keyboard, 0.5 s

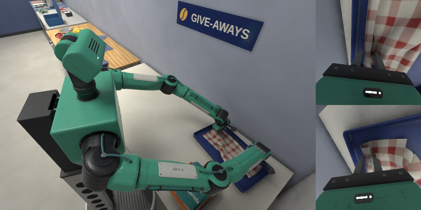R 577 911 461, 33 93 18, -81 38 -44, 26. L 449 910 699, 33 93 18, -81 37 -44, 36. Base. Camera 950, 0 69 73, 100 0 0

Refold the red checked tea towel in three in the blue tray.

R> r2 z14 L> r1 s1 z4
